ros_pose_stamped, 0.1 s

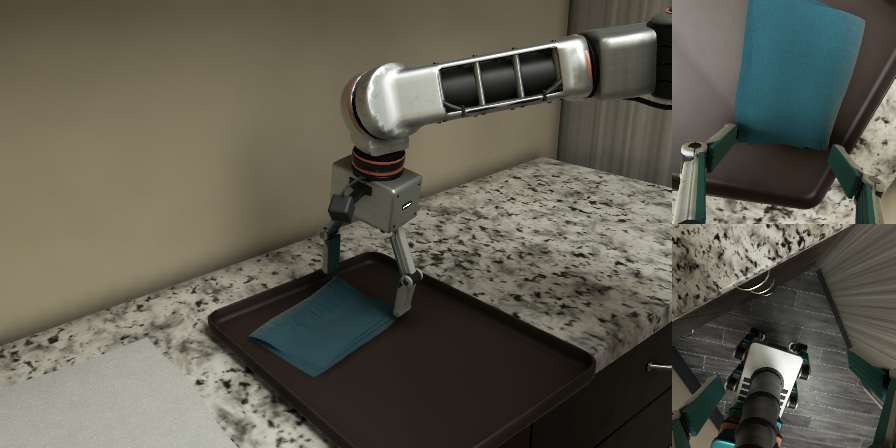R 418 29 1159, 0 0 -100, 51 -86 0, 144. L 429 619 957, 16 13 -98, 54 81 20, 114. Camera -339 528 1376, 91 15 -39, 14 -99 -5
right_pose: {position: {x: 0.4176, y: 0.0285, z: 1.1587}, orientation: {x: -0.964, y: -0.266, z: 0.000, w: 0.001}}
right_gripper: {position: 0.1439}
left_pose: {position: {x: 0.4295, y: 0.6191, z: 0.9573}, orientation: {x: 0.292, y: 0.951, z: 0.088, w: 0.058}}
left_gripper: {position: 0.1138}

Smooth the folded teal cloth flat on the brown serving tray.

right_pose: {position: {x: 0.4179, y: 0.0287, z: 1.1586}, orientation: {x: -0.964, y: -0.266, z: 0.000, w: 0.001}}
left_pose: {position: {x: 0.4288, y: 0.6178, z: 0.9552}, orientation: {x: 0.292, y: 0.951, z: 0.088, w: 0.058}}
left_gripper: {position: 0.1078}
